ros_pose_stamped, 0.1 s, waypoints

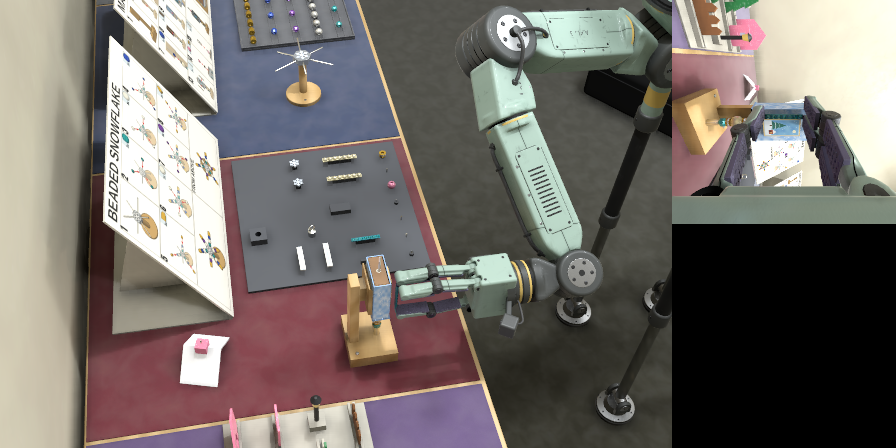R 758 377 136, 100 0 0, 0 0 100, 49. Base. Camera 980 1059 1110, -11 -65 -75, -98 17 0
pose: {position: {x: 0.7583, y: 0.3772, z: 0.1360}, orientation: {x: 0.501, y: 0.497, z: 0.501, w: 0.501}}
gripper: {position: 0.0494}
base: {forward: 0.0000, left: 0.0000, turn_left: 0.000}

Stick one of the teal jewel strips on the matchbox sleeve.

pose: {position: {x: 0.7656, y: 0.3769, z: 0.1357}, orientation: {x: 0.504, y: 0.501, z: 0.497, w: 0.499}}
gripper: {position: 0.0457}
base: {forward: -0.0006, left: -0.0002, turn_left: 0.000}
